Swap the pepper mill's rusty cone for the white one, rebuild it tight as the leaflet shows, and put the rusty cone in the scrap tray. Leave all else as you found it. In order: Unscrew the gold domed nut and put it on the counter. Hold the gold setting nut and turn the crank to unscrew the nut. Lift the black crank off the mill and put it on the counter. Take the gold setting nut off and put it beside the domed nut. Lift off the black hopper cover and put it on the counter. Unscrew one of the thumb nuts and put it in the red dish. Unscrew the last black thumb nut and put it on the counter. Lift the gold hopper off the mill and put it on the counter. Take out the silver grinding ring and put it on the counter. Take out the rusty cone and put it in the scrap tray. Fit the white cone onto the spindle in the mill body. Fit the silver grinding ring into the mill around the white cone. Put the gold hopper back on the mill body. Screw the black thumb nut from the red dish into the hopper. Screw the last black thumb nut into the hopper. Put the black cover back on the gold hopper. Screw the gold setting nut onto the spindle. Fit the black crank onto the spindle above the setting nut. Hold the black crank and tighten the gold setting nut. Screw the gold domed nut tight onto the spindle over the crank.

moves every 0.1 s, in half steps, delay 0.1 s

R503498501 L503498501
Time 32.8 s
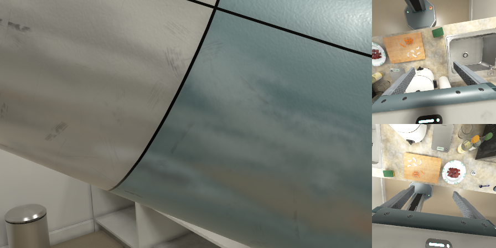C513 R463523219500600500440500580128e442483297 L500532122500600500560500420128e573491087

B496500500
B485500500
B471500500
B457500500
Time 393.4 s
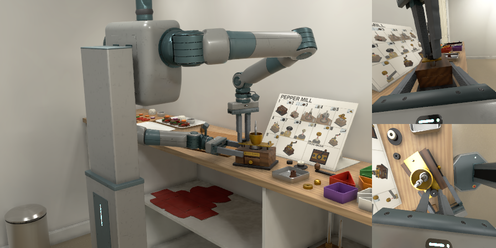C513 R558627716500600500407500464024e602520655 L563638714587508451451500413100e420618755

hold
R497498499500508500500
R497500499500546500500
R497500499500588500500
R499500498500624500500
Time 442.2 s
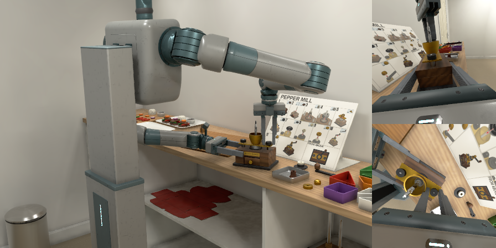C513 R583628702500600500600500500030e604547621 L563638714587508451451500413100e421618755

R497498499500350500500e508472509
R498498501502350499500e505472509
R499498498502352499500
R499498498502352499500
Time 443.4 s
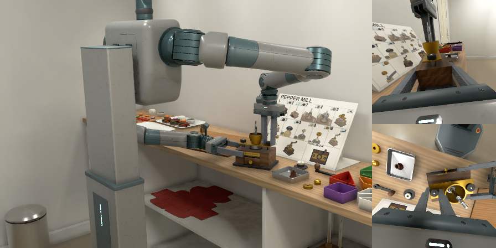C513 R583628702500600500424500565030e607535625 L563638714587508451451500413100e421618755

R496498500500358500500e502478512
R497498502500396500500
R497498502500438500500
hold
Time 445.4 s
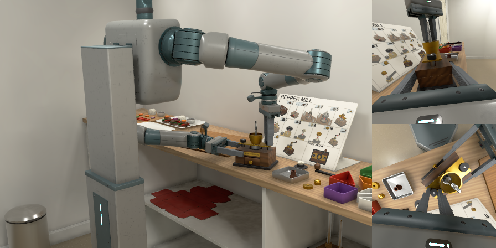C513 R583628702500600500493500600025e606538624 L563638714587509451450500413100e421618755

R496500500500652500500
R494500501502650499500
R494500501502650499500
R494500501502650499500e493528495
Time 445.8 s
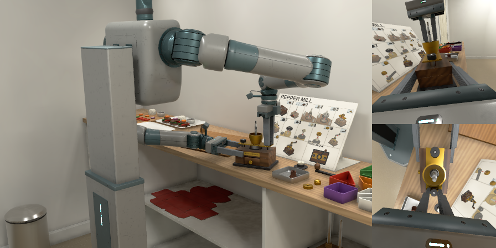C513 R583628702500600500568500574025e606542623 L563638714587509451451500413100e421618755

R495500503502650499500
R497500502503650501500
R497500502503650501500
R497500502502650499500
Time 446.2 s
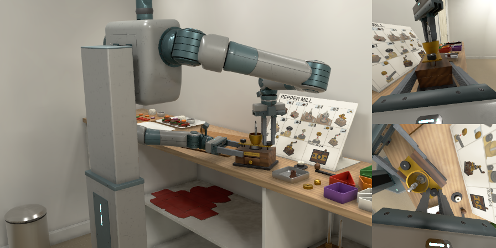C513 R583628702500600500600500502025e605546622 L563638714587509451450500413100e421618755

R497500502500650500500e491530496
R497500502500650500500e491528496
R497500502500650500500e491528496
R498500501500650500500e489532497
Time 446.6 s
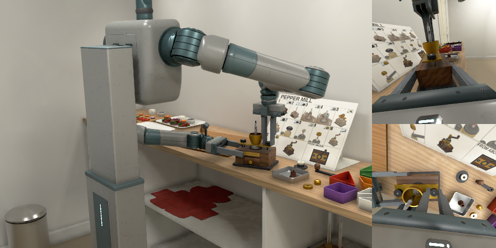C513 R583628702500600500571500429025e603551621 L563638714587509451450500413100e421618755

R498500501500652500500e489534497
R498500501500652500500e488534495
R498498501500650500500
R498498501500650500500
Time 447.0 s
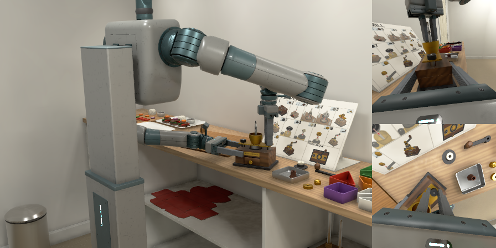C513 R583628702500600500507500400025e602556620 L563638714587509451451500413100e421618755

R497500499500642500500
R497500499500606500500
hold
hold
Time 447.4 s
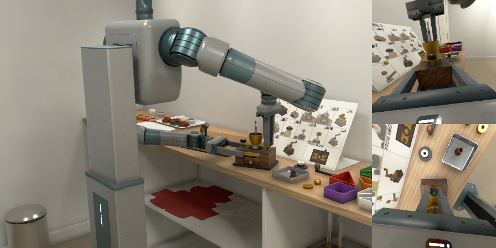C513 R583628702500600500433500426025e599562619 L563638714587509451451500413100e421618755

hold
hold
hold
R497498499
R499498498500500500514
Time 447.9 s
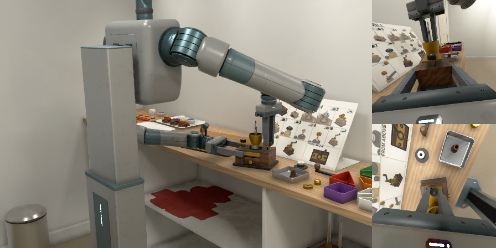C513 R583628702500600500428500430025e599563619 L563638714587509451450500413100e421618755

R500498500500500500505
R500498500500492500500
R500498500500456500500e508484502
R499498498500412500500e511472503
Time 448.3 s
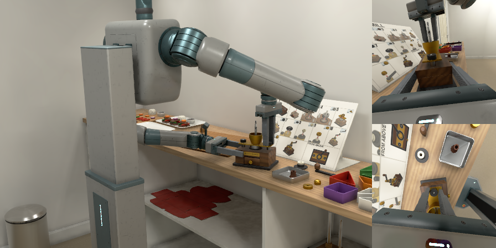C513 R583628702500600500429500430030e599563619 L563638714587509451450500413100e421618755

R499498498500376500500e514466504
R499498498500360500500e514464504
R499498498500354500500e515466506
R499498498500352500500e512466505
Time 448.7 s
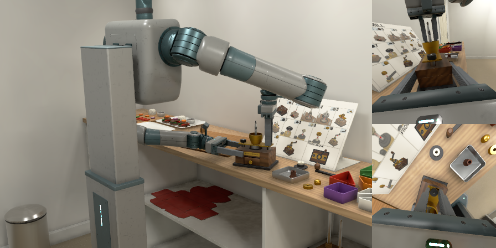C513 R583628702500600500476500403030e601558619 L563638714587509451451500413100e421618755

R499498498500350500500e512468505
R500498500500350500500e510468506
R500500500500350500500e511470507
R500498500500350500500e511470507
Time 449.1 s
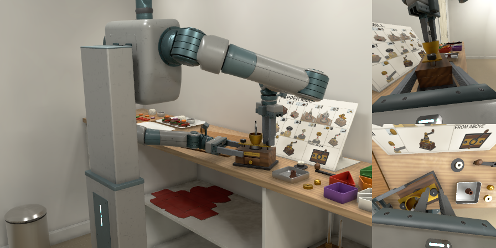C513 R583628702500600500553500415030e603553620 L563638714587509451451500413100e421618755

R497498499500350500500e509470508
R497498499500352500500e508470507
R497498499500352500500
R499498498500352500500
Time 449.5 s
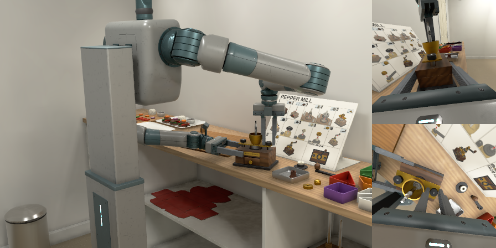C513 R583628702500600500598500480030e604548621 L563638714587509451451500413100e421618755

R498498501500350500500
R498498501500350500500
R498498501500350500500e508470509
R498498501502350499500e508470509
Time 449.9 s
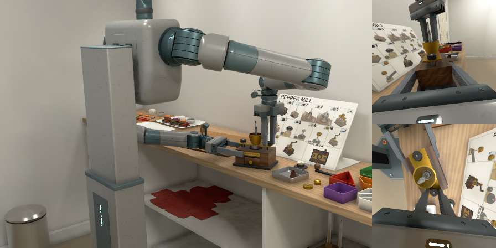C513 R583628702500600500582500557030e605544622 L563638714587508451451500413100e421618755

R499498498502350499500e506470510
R497496499500350500500
R499496498500352500500
R497498499500352500500
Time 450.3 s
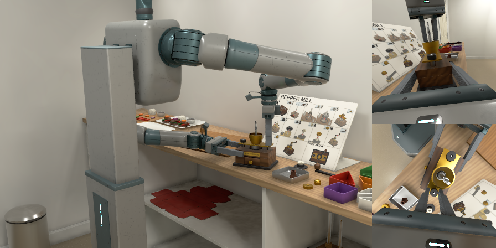C513 R583628702500600500515500599030e606540623 L563638714587508451451500413100e421618755

R500498500500352500500
R498498501500350500500e504474511
R498498501500350500500e503472514
R497498499500350500500e502472512
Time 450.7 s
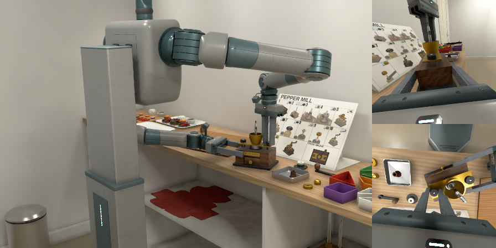C513 R583628702500600500439500579030e607536624 L563638714587509451451500413100e421618755

R497498499500350500500e502474512
R497498499500358500500
R497498502500396500500
R497498502500440500500
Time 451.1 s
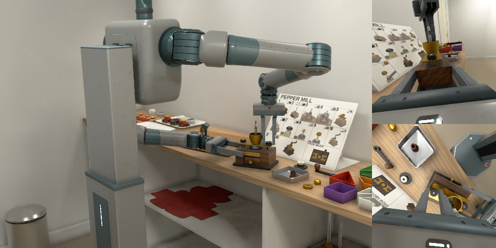C513 R583628702500600500402500520030e607532626 L563638714587509451451500413100e421618755

R497498499500474500500
R499498498500492500480
hold
hold
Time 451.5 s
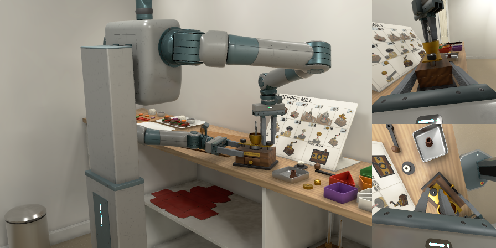C513 R583628702500600500401500484025e607531627 L563638714587509451451500413100e421618755

hold
R497498499500506500500
R497498499500536500500
R497500499500572500500
R497500499500600500500
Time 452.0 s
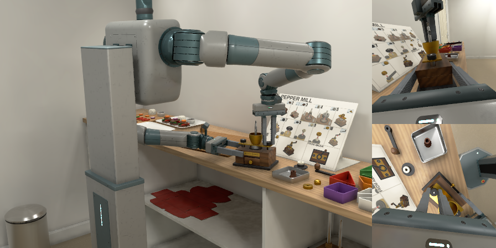C513 R583628702500600500401500489024e607531627 L563638714587509451451500413100e421618755

R496498498500614500500
R496498498500618500500e497518495
R495500498501620502500e497516495
R496500500500620500500
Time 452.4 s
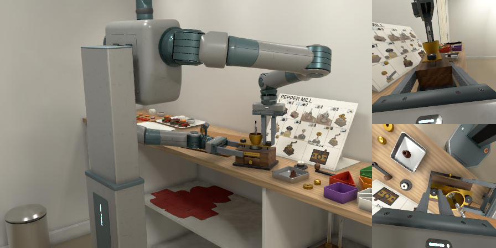C513 R583628702500600500414500551024e607534625 L563638714587509451450500413100e421618755

R496500500500620500500
R496500500500620500500
R496500500500622500500
R496498500500622500500
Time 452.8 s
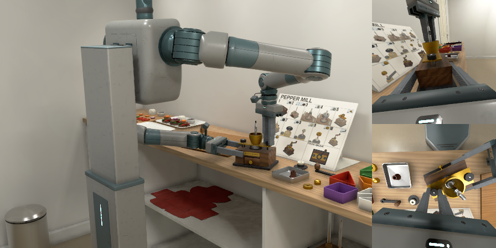C513 R583628702500600500462500593024e607536625 L563638714587509451450500413100e421617755

R496498500500622500500e497520495
R496498500500620500500e497518495
R496498500500620500500e497518495
R496498500500620500500e497522495
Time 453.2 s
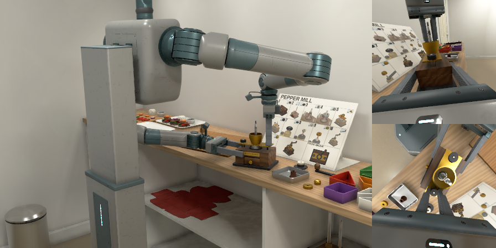C513 R583628702500600500519500598024e606540623 L563638714587509451450500413100e421617755

R496498500502614499500e495522496
R496498500502584499500
R496498500502550499500
hold
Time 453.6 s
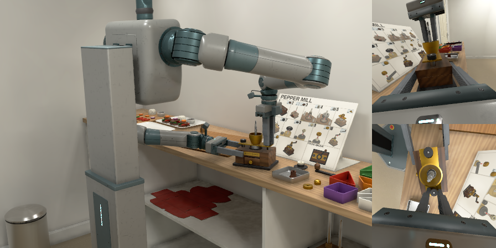C513 R583628702500600500574500567024e605543622 L563638714587509451451500413100e421618755

hold
hold
hold
R497498502500534500500
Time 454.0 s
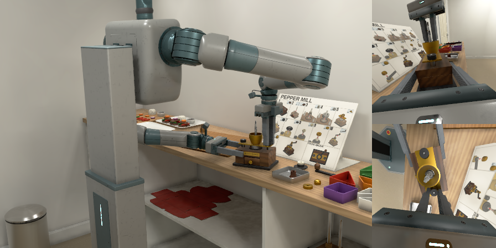C513 R583628702500600500578500563024e605543622 L563638714587509451450500413100e421618755

R496498500500570500500
R497498502500600500500
R497498502500612500500
R498498501502616499500e495520496
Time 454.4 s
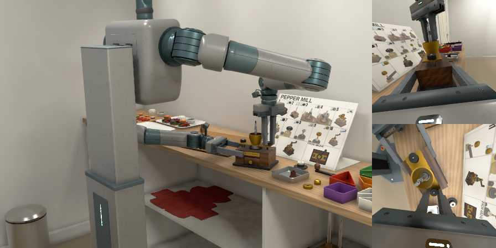C513 R583628702500600500595500532024e605545622 L563638714587509451450500413100e421618755

R498498501502618499500e495520496
R498498501502620499500e495520496
R498498501500622500500e494524497
R497498499500622500500e492524498
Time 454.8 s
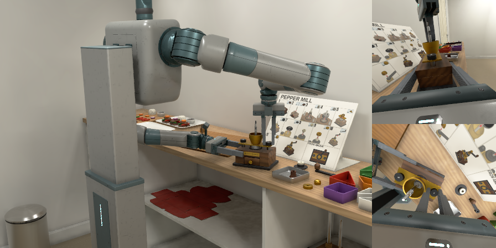C513 R583628703500600500595500470025e604548621 L563638714586509451450500413100e421618755

R497498499501620502500e492524498
R497498499500618500500
R497498499500614500500
R497498499500586500500
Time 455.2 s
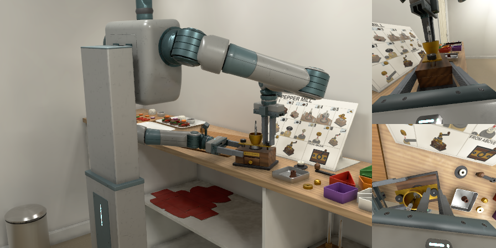C513 R583628702500600500565500424024e603552620 L563638714586509450450500413100e421618755

hold
hold
hold
hold
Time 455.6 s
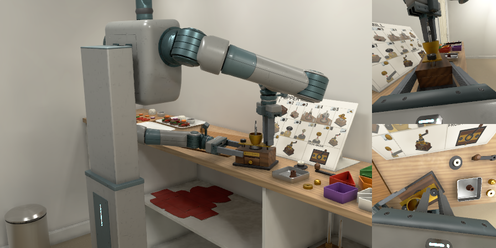C513 R583628702500600500534500406025e602555620 L563638714586509450450500413100e421618755

R497498499500504500500
hold
hold
hold
R497498499500538500500
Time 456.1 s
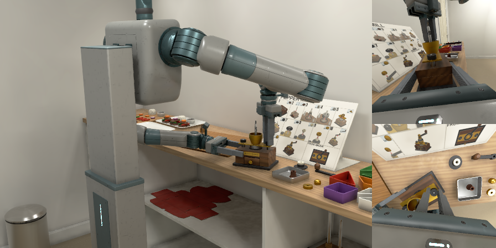C513 R583628702500600500533500406025e602555620 L563638714586509451450500413100e421618755

R497498499500574500500
R497498499500606500500e492522498
R500498500500612500500e492522498
R500498500500584500500
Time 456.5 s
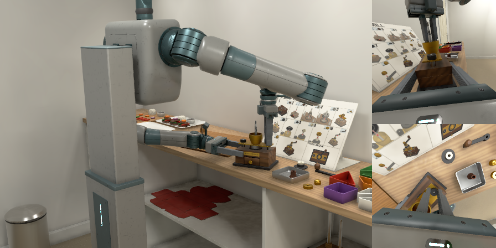C513 R583628702500600500504500400024e601557620 L563638714586509451450500413100e421618755

hold
R499498498502526499500
hold
hold
